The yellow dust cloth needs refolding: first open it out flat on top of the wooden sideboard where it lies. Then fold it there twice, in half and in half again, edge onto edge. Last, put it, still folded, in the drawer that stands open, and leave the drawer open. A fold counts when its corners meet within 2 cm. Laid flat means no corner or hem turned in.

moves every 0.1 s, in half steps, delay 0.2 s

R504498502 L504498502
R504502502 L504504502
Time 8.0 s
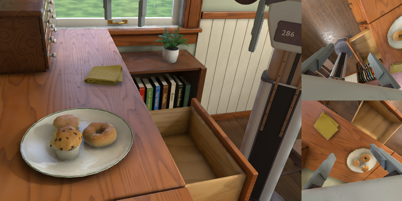C531 R488551450500600500588500452104e522464501 L568541369500600500412500548104e629467387

R504514502e498518494 L504516502e494520502
R504530500e498534494 L504532502e494538502
R502546500e496548494 L504548502e494550500
R502552500e494550494 L504554502e496552496
R502550502e496548496 L504550502e496550498
R504546502e496548496 L504546502e494550500
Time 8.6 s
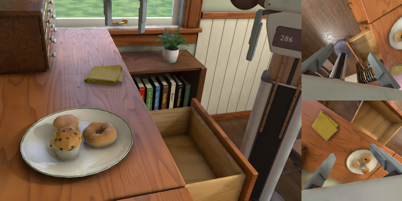C531 R488558450500600500588500452104e521472501 L568548369500600500412500548104e629475386

R504540502e498546496 L504540502e494546502
R504538502e498544494 L504540502e494546504
R504542500e498544494 L504542500e494548502
R504540500e498544494 L504542500e494546502
R504538500e500542494 L504540500e494546504
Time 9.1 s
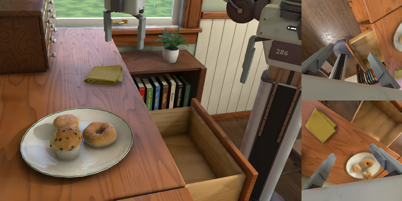C531 R488569450500600500588500452104e521482501 L568559369500600500412500548104e629484386

R502528502e504538494 L504530502e492542512
R502514502e504524494 L504514502e492526512
hold
hold
L504502502
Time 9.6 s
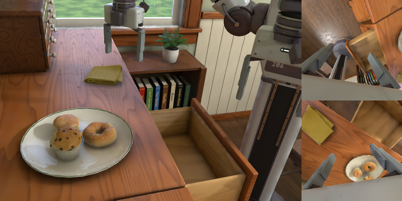C531 R488577450500600500587500452104e522491501 L568567369500600500412500548104e629494387

hold
hold
R495508518500494500460
R485518540500488500460
R474530565500482500460
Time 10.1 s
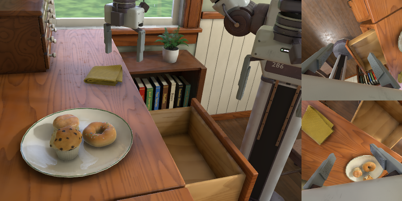C531 R488577450500600500588500452104e522491502 L568567369500600500412500548104e629493387

R464538581500478502460
R459544591500474502500
R457546595500474500500
R455546595500472500500
R457544595500472502500
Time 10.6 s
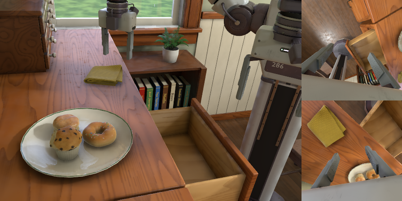C531 R481585465500600500594500466070e520496511 L568567369500600500412500548104e629493387

R459542589502474502500
R464538581502478502500
R474528561502484502500
R483516541500488502500
R493506520
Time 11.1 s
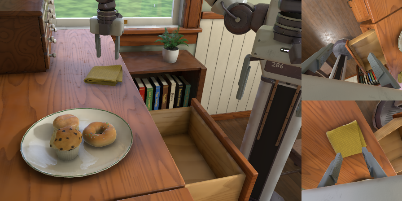C531 R470597488501600500599499488056e519504521 L568567369500600500412500548104e629494387

hold
hold
hold
hold
hold
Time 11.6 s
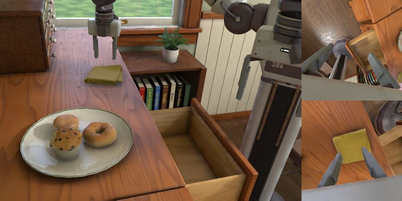C531 R467599493500600500600500493056e519505522 L568567369500600500412500548104e629494387

R506496502
hold
hold
hold
hold
